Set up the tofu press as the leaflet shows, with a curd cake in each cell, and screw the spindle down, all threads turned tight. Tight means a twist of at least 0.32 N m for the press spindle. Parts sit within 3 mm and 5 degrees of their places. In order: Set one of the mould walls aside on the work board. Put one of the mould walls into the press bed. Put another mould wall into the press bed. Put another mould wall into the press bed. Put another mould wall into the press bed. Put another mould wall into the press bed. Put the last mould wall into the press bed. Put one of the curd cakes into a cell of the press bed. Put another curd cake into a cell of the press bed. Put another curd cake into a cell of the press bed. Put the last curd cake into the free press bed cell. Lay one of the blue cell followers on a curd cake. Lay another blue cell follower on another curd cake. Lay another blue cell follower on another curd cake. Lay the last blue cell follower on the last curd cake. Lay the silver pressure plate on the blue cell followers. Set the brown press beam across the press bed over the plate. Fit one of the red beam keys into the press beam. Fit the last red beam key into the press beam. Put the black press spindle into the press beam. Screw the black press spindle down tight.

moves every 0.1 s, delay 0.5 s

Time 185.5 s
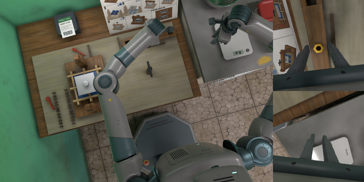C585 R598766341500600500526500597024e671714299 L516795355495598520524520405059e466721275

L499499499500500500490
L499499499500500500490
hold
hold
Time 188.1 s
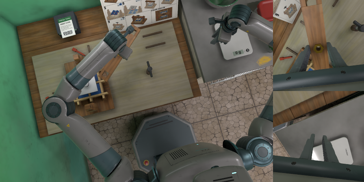C585 R598766341500600500526500597024e671714299 L474759320498599511586508449052e422704247

L451471457497474498500e478488456
L451474457497474498500e480484454
L455489461497476499500e482490456
L461506466497480499500e485499462
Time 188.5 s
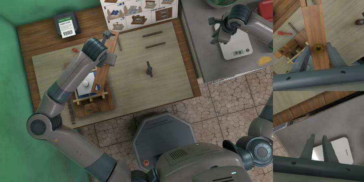C585 R598766341500600500526500597024e671714299 L457750306498600507597503476052e410700233

L475519477498486500500e490508476
L487522488e494510487
L496515495
L500507498
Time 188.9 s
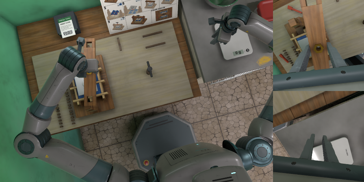C585 R598766341500600500526500597024e671714299 L441741292500600503600500506052e402696217

hold
hold
hold
hold
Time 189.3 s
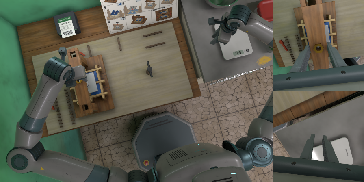C585 R598765341500600500526500597024e671714299 L430745283500600501597500525052e398697207

hold
hold
L502498500
hold
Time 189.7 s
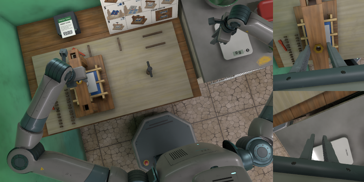C585 R598766341500600500526500597024e671714299 L430748283500600501597500525052e397698206

hold
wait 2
L501498499
L501500501500501500500
L501501501
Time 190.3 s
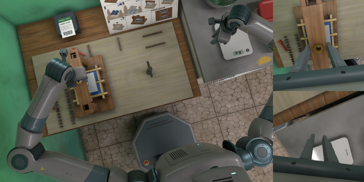C585 R598766341500600500526500597024e671714299 L430748283500600500597500525052e397698206

L501503501
L501504500
L501504499
L501503499
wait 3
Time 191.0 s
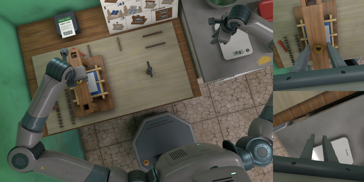C585 R598766341500600500526500597024e671714299 L431749284500600500597500524052e398698207

hold
L501500499
L501503499
L501505499
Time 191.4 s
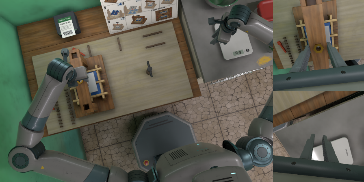C585 R598766341500600500526500597024e671714299 L431750284500600500597500524052e398699207

L500505499
L500505499
L500505499
L501505499
L501505499
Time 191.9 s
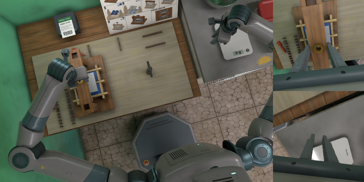C585 R598766341500600500526500597024e671714299 L431751284500600500597500524052e398699207

L501505499
L500505499
L500505499
L500505499
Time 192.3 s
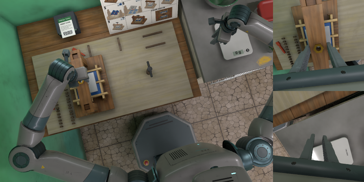C585 R598766341500600500526500597024e671714299 L431754284500600500597500524052e397700207

L501505499
L501505499
L501505499
L500505499
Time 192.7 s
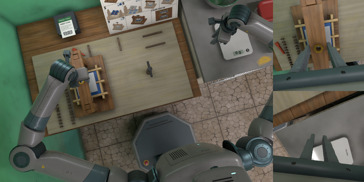C585 R598766341500600500526500597024e671714299 L431756284500600500597500524052e397701206

L500505499
L500505499
L501505499
L501504499
